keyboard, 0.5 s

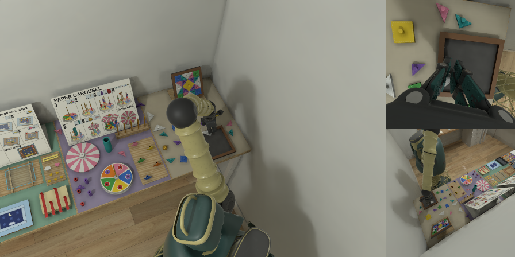R 262 1572 951, 24 97 5, 23 0 -97, 10. Base. Camera 2452, 8 85 51, 100 -10 0

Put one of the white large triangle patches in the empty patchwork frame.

> d10 f12 x10
